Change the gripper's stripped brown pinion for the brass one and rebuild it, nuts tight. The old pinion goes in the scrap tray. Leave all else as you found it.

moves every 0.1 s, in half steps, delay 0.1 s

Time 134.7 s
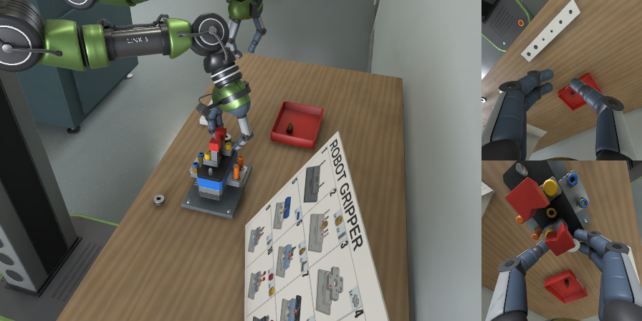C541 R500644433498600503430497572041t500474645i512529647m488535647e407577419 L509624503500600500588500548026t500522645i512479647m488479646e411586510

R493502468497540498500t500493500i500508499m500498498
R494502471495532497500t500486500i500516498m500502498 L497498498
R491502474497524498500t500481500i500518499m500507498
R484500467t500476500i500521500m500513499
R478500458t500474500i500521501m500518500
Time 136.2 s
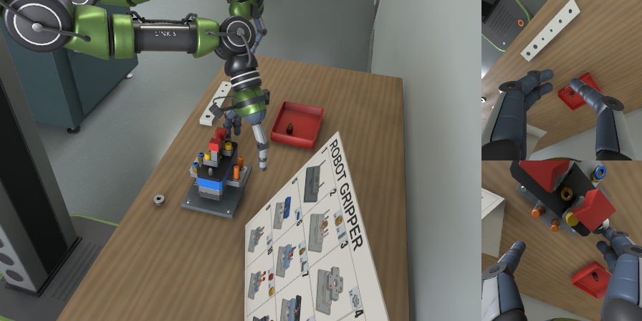C541 R509645430500600501451500587114t500433646i512566647m488563647e420569421 L509624503500600500588500548026t500522645i512479647m488479646e411586509

R418498460i500500499
R443496452i500502500
R484498460i500502500m500501500
R517500473i500501500
R538500495
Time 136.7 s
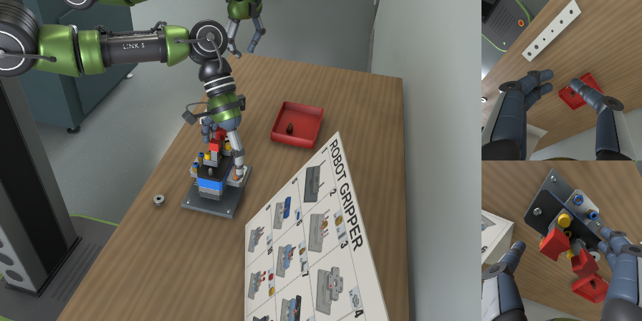C541 R499645422501600501452499588115t500433646i512566647m488566646e407577416 L508623503501600500588499548026t500522645i512479647m488479646e410586510

R547500513
R558496529
R559494532m500487504
R538494537m500486504
R511494537i500490503m500493502
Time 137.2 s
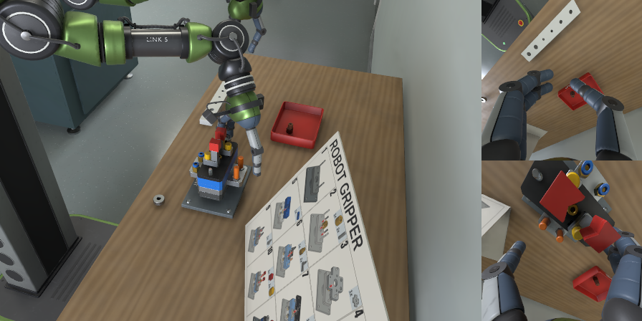C541 R508646426500600501451499587120t500433646i512575644m488567646e416572419 L509624503501600500588499548026t500522645i512479647m488479646e411586509

R456498528i500489503m500499500
R418500513500502500500i500496502m500502500
R421498501i500499500
Ri500501500m500502500
hold
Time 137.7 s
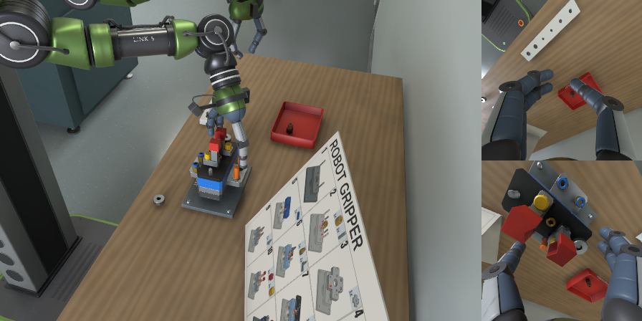C541 R498645430501600501452500588114t500433646i512565647m488565647e408576419 L509623503501600500588499548026t500522645i512479647m488479646e410586510

hold
hold
R498500499
hold
R493496483
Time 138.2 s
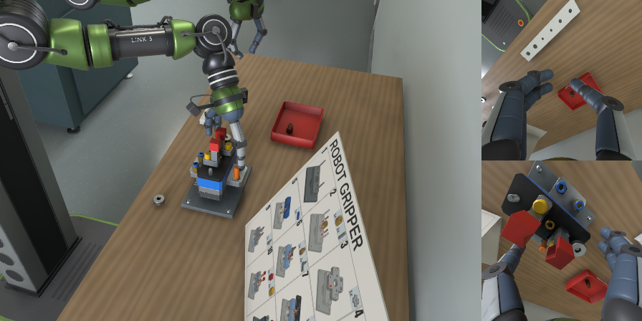C541 R498645430500600501452500588115t500433646i512565647m488565647e408576419 L509624503500600500588500548026t500522645i512479647m488479646e410586510

R491496454
R498496440
R513498450
R531498478
R542498503
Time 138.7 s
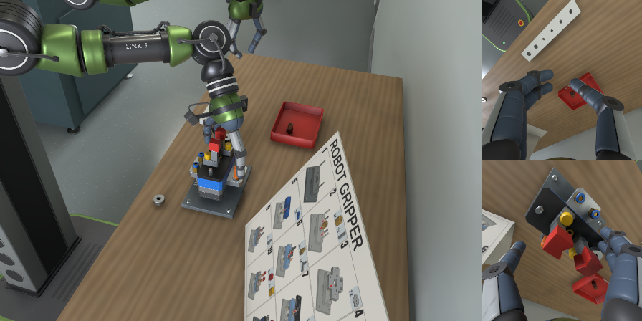C541 R499645421500600501452499588117t500433646i512565647m488569646e408577416 L509624503500600500588499548026t500522645i512479647m488479646e410586510

R553498522
R561496531m500489503
R550498533m500486504
R528494540m500488503
R486496527i500488503m500497500
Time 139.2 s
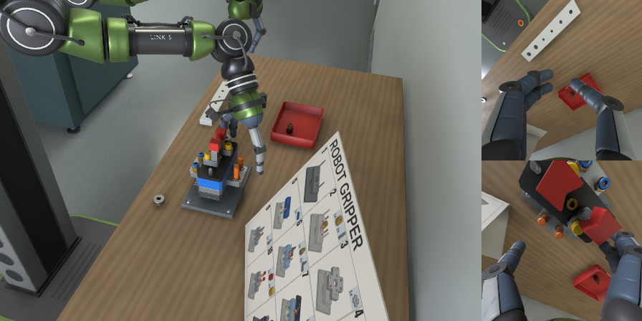C541 R509645427500600500451500587119t500433646i512573644m488565647e418570420 L509624503500600500588499548026t500522645i512479647m488479646e411586510

R438498501m500502500
R419498472i500498500
R431496456i500501500
R462496456
R498500464
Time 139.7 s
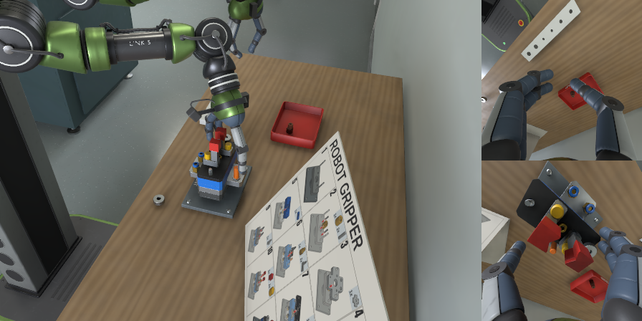C541 R497645423501600501452500588115t500433646i512565647m488566647e406578417 L508623503501600500588499548026t500522645i512479647m488479646e410586510

R526500484
R544500504
R553496522m500498500
R563494532m500491502
R551494536m500487503
